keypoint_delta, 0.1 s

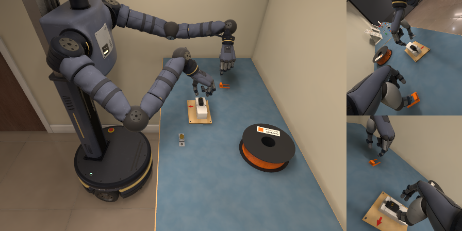R 141 622 799, 0 100 0, 100 0 2, 32, tips 15 23 124, 24 71 126, 7 70 126, -10 40 66, -21 39 59. L 262 629 996, -1 100 0, 10 0 100, 19, tips 15 -23 124, 15 -71 125, 6 -43 74, -10 -40 66, -22 -39 59. Base. Camera 729, 1 69 72, 100 -1 0

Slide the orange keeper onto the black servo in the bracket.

R496489478500500498500500502t500499500i500500500m500500500r500500500l500500500 L504514502499500481502500519t501483496i502516496m500500497r500500497l501500497 B500500500
